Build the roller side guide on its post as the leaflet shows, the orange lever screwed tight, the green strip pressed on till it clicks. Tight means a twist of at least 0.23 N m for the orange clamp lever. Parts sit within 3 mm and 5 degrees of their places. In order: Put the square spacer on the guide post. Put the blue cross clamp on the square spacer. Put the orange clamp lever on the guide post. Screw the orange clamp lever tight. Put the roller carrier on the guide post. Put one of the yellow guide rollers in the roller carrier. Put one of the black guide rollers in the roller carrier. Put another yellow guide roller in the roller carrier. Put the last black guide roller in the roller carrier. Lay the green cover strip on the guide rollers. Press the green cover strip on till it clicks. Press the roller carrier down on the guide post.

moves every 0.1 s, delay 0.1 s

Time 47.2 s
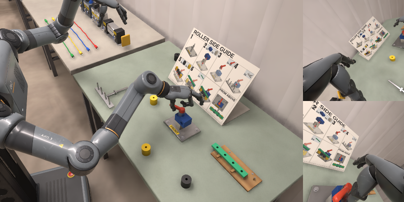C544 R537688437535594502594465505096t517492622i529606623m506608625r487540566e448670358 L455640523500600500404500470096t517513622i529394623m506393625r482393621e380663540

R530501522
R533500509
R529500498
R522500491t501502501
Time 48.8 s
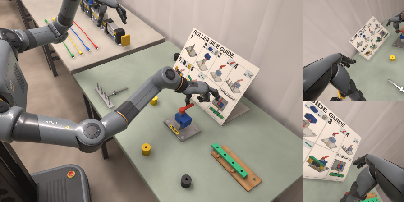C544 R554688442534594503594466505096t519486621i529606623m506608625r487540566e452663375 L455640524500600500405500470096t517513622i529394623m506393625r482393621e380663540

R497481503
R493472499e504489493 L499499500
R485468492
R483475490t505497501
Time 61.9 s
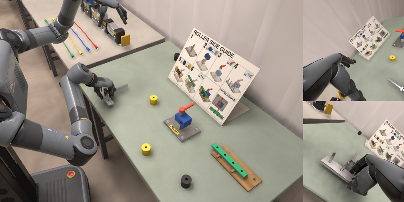C544 R443715479500600500584500555022t516527623i525565624m506565624r487542557e439686378 L455641524500600500404500470096t517513622i529394623m506393625r482393621e380663540

R529486457501499500500e505491454
R530491453e500492449
R531494452501500500500e496491449
R531494454e493487451
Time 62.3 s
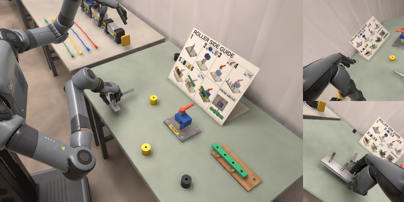C544 R455710463500600501583500556021t516527623i525565624m506565624r487542557e440683360 L455641523500600500404500470096t517513622i529394623m506393625r482393621e380663540

R530494454e490485452
R531494453501500500500e488483454
R531495452e486481455
R531494452e484478459
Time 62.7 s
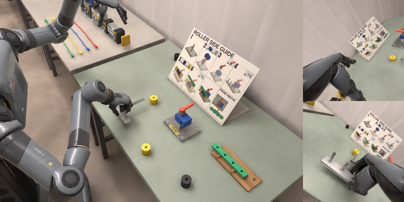C544 R468708443500600502583499556021t516527623i525565624m506565624r487542557e436677339 L455641524500600500404500470096t517513622i529394623m506393625r482393621e380663540

R531493452e482475462
R531492452501500500500e482473465
R531492452e482472469
R530492453
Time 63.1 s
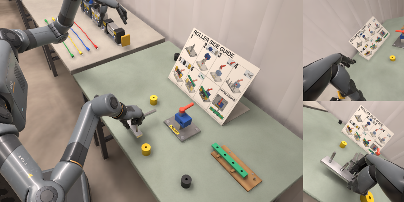C544 R482705422500600503583499556021t516527623i525565624m506565624r487542557e428667322 L455641524500600500404500470096t517513622i529394623m506393625r482393621e380663540

R531493453501500500500
R531494456
R529499472
R526504489
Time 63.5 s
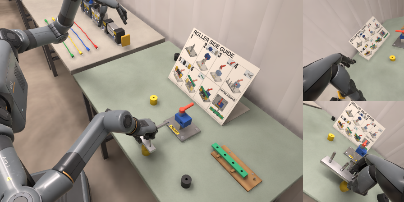C544 R495703402499600504583498556021t516527623i525565624m506565624r487542557e422655313 L455641524500600500404500470096t517513622i529394623m506393625r482393621e380663540

R518505500
R510502503
R504499503
R501499502
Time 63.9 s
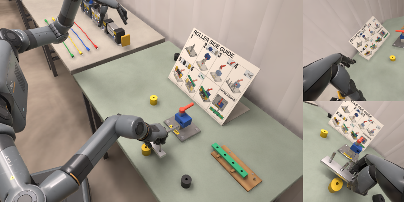C544 R504704399499600504583499556021t516527623i525565624m506565624r487542557e424657315 L456641524500600500404500470096t517513622i529394623m506393625r482393621e380663540

R501499501
hold
hold
hold
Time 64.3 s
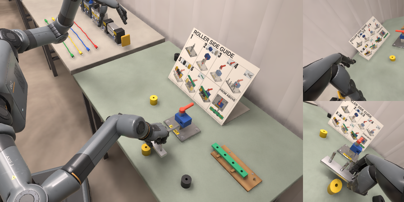C544 R504705400500600504583498556021t516527623i525565624m506565624r487542557e425658316 L455641524500600500404500470096t517513622i529394623m506393625r482393621e380663540

hold
R499498500501499500500
R500498501
R502498503
R503498504
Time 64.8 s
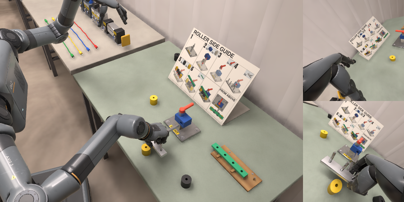C544 R504704400499600504582498557021t516527623i525565624m506565624r487542557e425658316 L455641524500600500404500470096t517513622i529394623m506393625r482393621e380663540

R503497504501500499500
R504498505
R505499505
R506499504
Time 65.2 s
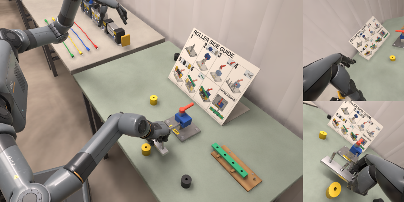C544 R506704402500600505582497557021t516527623i525565624m506565624r487542557e426659317 L455641524500600500404500470096t517513622i529394623m506393625r482393621e380663540

R506499504
R504499503
hold
R500498501t506536485r500501500
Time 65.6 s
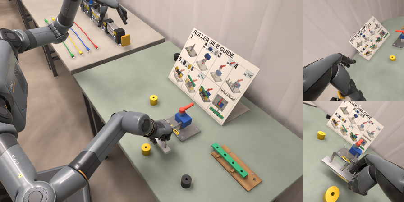C544 R508704403500600505583497556021t516527623i525565624m506564624r487542557e428660319 L456641524500600500404500470096t517513622i529394623m506393625r482393621e380663540

hold
hold
hold
R506499504
R512499508
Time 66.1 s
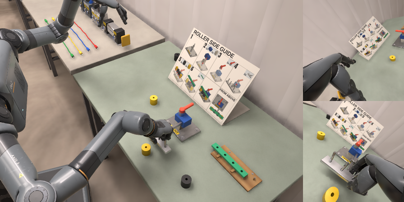C544 R509704404500600505582497556021t517527623i525565624m506564624r486543556e428660319 L455641524500600500404500470096t517513622i529394623m506393625r482393621e380663540

R515499510
R515500510
R514499510
R514498510
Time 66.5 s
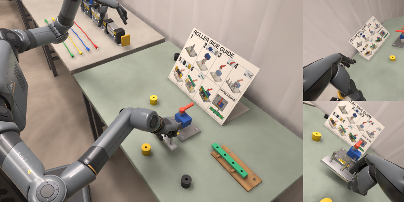C544 R515704408500600505582497557021t517527623i525565624m506564624r486543556e433663325 L456641524500600500404500470096t517513622i529394623m506393625r482393621e380663540

R514498510
R513498509
R510498507
R506498505
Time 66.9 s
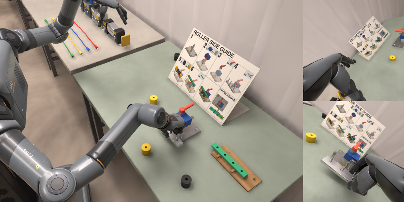C544 R521704412500600505582497557021t517526623i525565624m506564624r486543556e437664331 L455641524500600500404500470096t517513622i529394623m506393625r482393621e380663540

hold
hold
R502498503
L500500501
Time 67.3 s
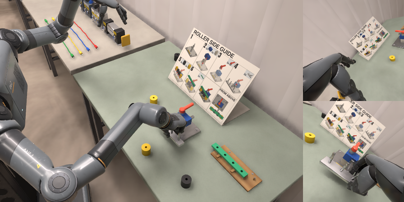C544 R522704412500600505582498556021t516525624i525563624m506563624r486543556e438664332 L455640523500600500404500470096t517513622i529394623m506393625r482393621e380663540

R501498503i499483494m500485493
hold
R501499504t505529491i499487496m500488496
R502499504t502510498i500496499m500496499
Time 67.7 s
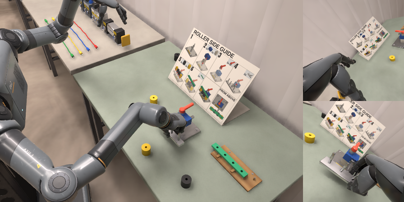C544 R522704412500600505583498556022t516525624i525563624m506563624r486543556e438664332 L455640523500600500404500470096t517513622i529394623m506393625r482393621e380663540

Rt500499500i500501500m500501500
Ri500502500m500502500
R501500502t500501499i500503500m500503500 L501501501
Rt501502499i500504500m500503500
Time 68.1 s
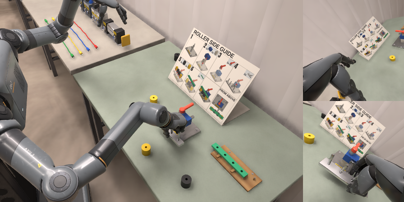C544 R522704413500600505582497557028t515519624i525563624m506564624r486543556e439664333 L455640524500600500405500470096t517513622i529394623m506393625r482393621e380663540

R500499501t501500499i501508500m500506500r500499502
R500494501t502496499i501515500m500511500r500499505
R499486501t502496499i502517500m500511500r500498506
R499470500t501497500i501511500r500498506
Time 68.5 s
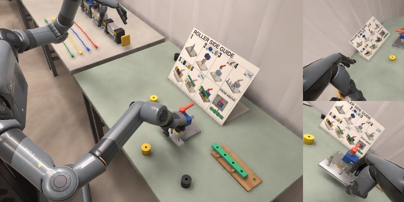C544 R523702413500600505582497557041t517516623i526575624m506573624r487542560e439664333 L455640524500600500405500470096t517513622i529394623m506393625r482393621e380663540

R497457498499499500500t500500501i500502500r500499505e505480497
R486458494499497500500t499499501i500499501m500503501e498478488
R472471489499495500500t500498500i500500501m500504500r500500502 L500499499
R461489484498492500500t500497500i500502500m500504500
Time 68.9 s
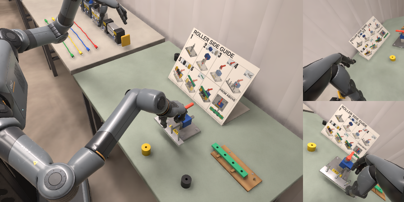C544 R519686412501600504581497559049t517514624i527581625m506579625r487540566e440657330 L455641524500600500405500470096t517513622i529394623m506393625r482393621e380663540

R456506481498491501500i500502500m500503500
R460523484498491501500 L499500500
R467535488498492501500t500499500
R475543491499493501500
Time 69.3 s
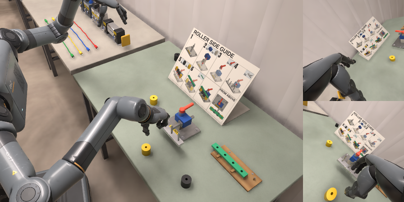C544 R501690404501600502573498569054t517512624i527583625m506582625r487540566e429653318 L455640523500600500404500470096t517513622i529394623m506393625r482393621e380662540

R483544493499495501500
R490537496
R495528499500499500500
R498515500
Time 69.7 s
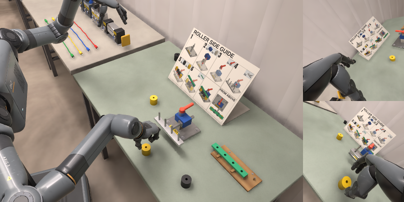C544 R495707402500600500568500573055t517511624i527583625m506582625r487540566e423656314 L455640523500600500404500470096t517513622i529394623m506393625r482393621e380663540

R500505500
hold
hold
R499505500
R499511500
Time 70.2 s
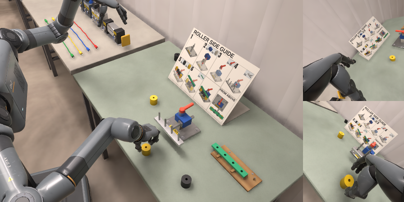C544 R495710402500600500568500573055t517511624i527583625m506582625r487540566e422658314 L455640523500600500404500470096t517513622i529394623m506393625r482393621e380662540

R499514499
R500513499t500503500i500497500m500497500
R500510500t500509500i499492500m500491500
R499506500t500512500i499488500m500488500
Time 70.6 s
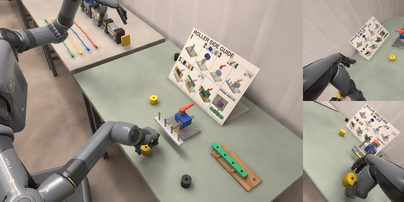C544 R495715402500600500568500573054t517512624i527582625m506582625r487540566e421661314 L455640523500600500404500470096t517513622i529394623m506393625r482393621e380662540

Rt500511500i499488500m500488500
R500501500t500510500i499489500
Rt500501500i499494500m500499500
Rt500503499i500498499m500498499
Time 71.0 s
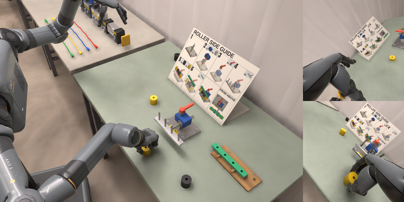C544 R495716402500600500568499573031t517522624i526569625m506570625r487540566e421661314 L455640524500600500404500470096t517513622i529394623m506393625r482393621e380662540

R500499499t501509497i500497498m500496498r500500498
R500496499r500500497
R500491500r500500497
R500487500t500509499i500495500m500494499r500500497
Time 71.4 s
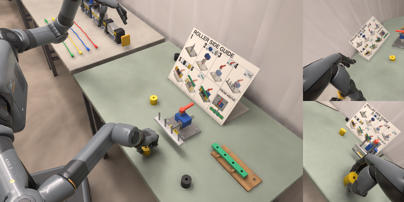C544 R495716402500600500568500573030t517523623i526569624m506569625r487540564e421661314 L455641523500600500404500470096t517513622i529394623m506393625r482393621e380663540

R500485500r500500497
R500485500i500494499r500500497
R500490500
Rt501511498r500501497
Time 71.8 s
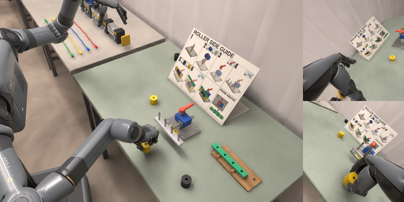C544 R495710402500600500568499573030t517522624i525568625m506569625r487540560e422658313 L455640523500600500404500470096t517513622i529394623m506393625r482393621e380662540

Rm500495498
Rr500501498
R502497501500501500500t501512498m500494498r500501498
R511483501500503500500t501512497
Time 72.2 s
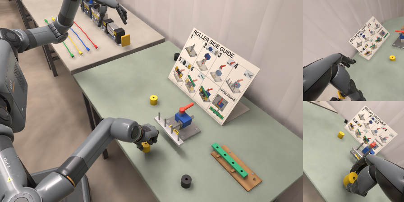C544 R495709402500600500568500573029t517522624i525568625m506568625r487541558e422658313 L455640523500600500404500470096t517513622i529394623m506393625r482393621e380662540

R522469502500505500500r500501499
R530464503500506499500t501513497i500494499
R534465503500507499500r500501500
R535466501500508499500m500493498
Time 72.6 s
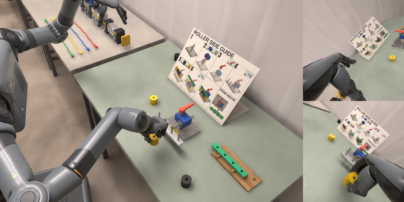C544 R505697402501600500574499567029t517523623i525568625m506569625r486542556e427656317 L455640523500600500404500470096t517513622i529394623m506393625r482393621e380662540

R536465500501508499500t501513497
R535466501501508499500
R534469501500508499500
R527486501500506499500e515494516
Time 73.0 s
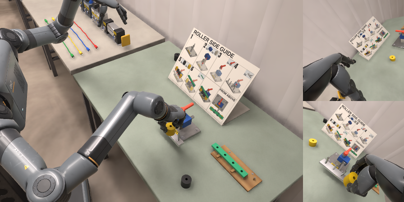C544 R520682403501600501581498558029t517523623i525568625m506569625r486543556e436655325 L455640523500600500404500470096t517513622i529394623m506393625r482393621e380662540

R518503501500503499500
R509509501
R503506500500501499500
R500503499
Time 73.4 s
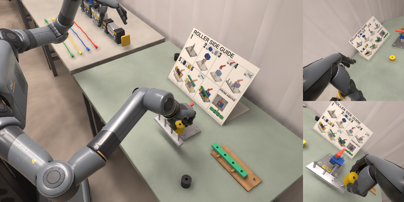C544 R527682403502600501584498555029t517523623i525568625m506569625r486543556e440654330 L455641524500600500404500470096t517513622i529394623m506393625r482393621e380663540

hold
hold
hold
R499501498501499500500
R498501497502499499500
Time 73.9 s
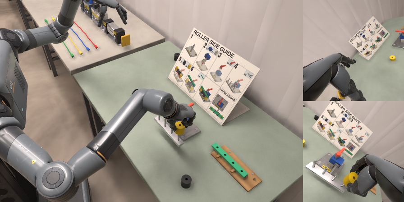C544 R527683403502600501584497554029t517523623i525568625m506569625r486543556e440654330 L455640524500600500404500470096t517513622i529394623m506393625r482393621e380663540

R498501498
R499501499
hold
hold
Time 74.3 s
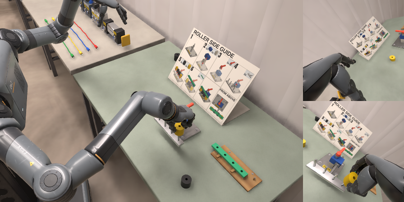C544 R527684402503600503584496555029t517523623i525568625m506569625r486543556e439655329 L455640523500600500404500470096t517513622i529394623m506393625r482393621e380663540

hold
hold
R500501501
R500503502499500500500
R500505501
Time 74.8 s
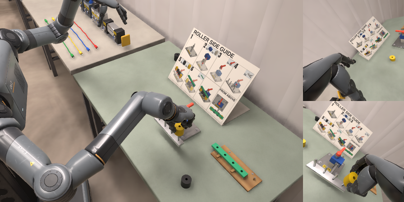C544 R527684403503600503584496555029t517523623i525568625m506569625r486543556e439655329 L455640523500600500404500470096t517513622i529394623m506393625r482393621e380663540

R500505500
R499505500
R499504500
R500503500
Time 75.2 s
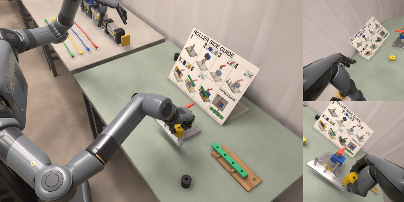C544 R527687403503600502584496555029t517523623i525568625m506569625r486543556e439656329 L455640523500600500404500470096t517513622i529394623m506393625r482393621e380663540

hold
hold
hold
R500508500
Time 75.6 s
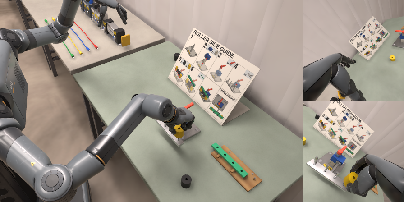C544 R527687403503600502584496555029t517523623i525568625m506569625r486543556e439656329 L455640523500600500404500470096t517513622i529394623m506393625r482393621e380663540

R500516500
R500520500
R501518499
R500514499
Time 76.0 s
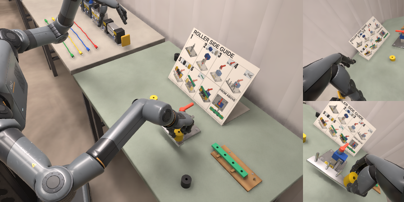C544 R527694403503600502584496555029t517523623i525568625m506569625r486543556e438658329 L455640523500600500404500470096t517513622i529394623m506393625r482393621e380663540

R500508500
R500504501
R500501500
hold
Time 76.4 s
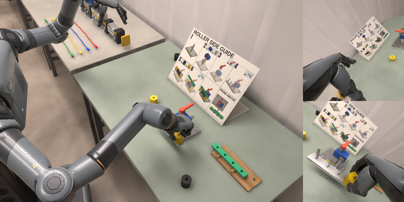C544 R527697403503600502584496555029t517523623i525568625m506569625r486543556e438660329 L455640523500600500404500470096t517513622i529394623m506393625r482393621e380663540

hold
R500501500t501509499i500495499m500494498
R499501500t500503500i500498500m500498500
R499501500t500499500i500501500m500501500
Ri500502500m500501500
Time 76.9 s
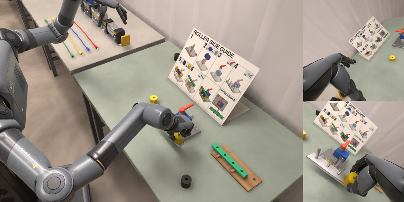C544 R527697403503600502584496555030t517522624i525568625m506569625r486543556e438660329 L455640523500600500404500470096t517513622i529394623m506393625r482393621e380663540

R500495499t500499500i500502500m500502500
R500488498t500498500i500502500m500502500
R502477492500498500500t500494500i501507500m500507500r500499502
R503473482500496501500t500489500i501512500m500511500r500499505
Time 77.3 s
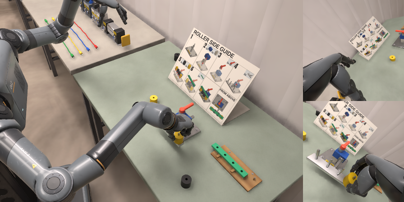C544 R527695402503600502584496555034t517521624i526571625m506571625r486543556e438659329 L455641524500600500404500470096t517513622i529394623m506393625r482393621e380663540

R505489468499494501500t500490500i501512499m500511499r500499505
R508511457499492501500t500494500r500499505
R509523452500491501500i500503500r500499505
R508525451500491501500r500499504
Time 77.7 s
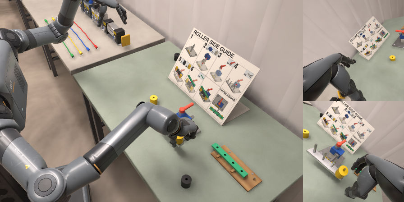C544 R529691390502600501578498562057t516510624i527584624m506583625r487542562e436655325 L455640524500600500404500470096t517513622i529394623m506393625r482393621e380663540

R508526453499491501500r500499503
R507528457498492501500
R505528472499495501500
R503525487
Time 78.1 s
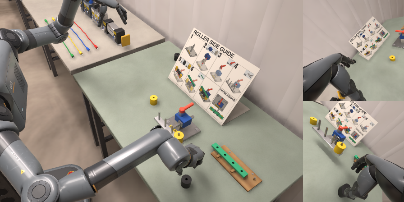C544 R533702370500600500570499572058t516509624i527584625m506584624r487540566e433657322 L455640523500600500404500470096t517513622i529394623m506393625r482393621e380663540

R502515496
hold
R500499500
hold
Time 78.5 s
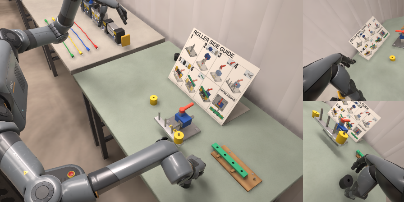C544 R534710366500600500569500573058t516509624i527584625m506584624r487540567e433660324 L455641523500600500404500470096t517513622i529394623m506393625r482393621e380663540

R500501500
R499506500e499498499
R498511499t500503500i500498500m500497500
R498513499i500499500m500499500
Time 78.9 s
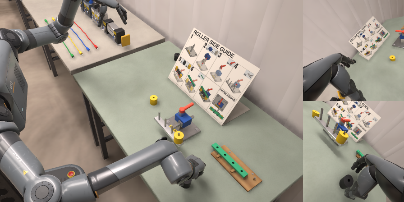C544 R533711366500600500569500573058t516509624i527584625m506584624r487540567e433659323 L455640523500600500405500470096t517513622i529394623m506393625r482393621e380662540

R498513500t501507500i500498500m500497500r500500498
R499510500t500504500i500496500m500496500r500501500
R500507500t500508500i499491500m500490500r500500501
R500503501t500511500i499488500m500488500r500500501
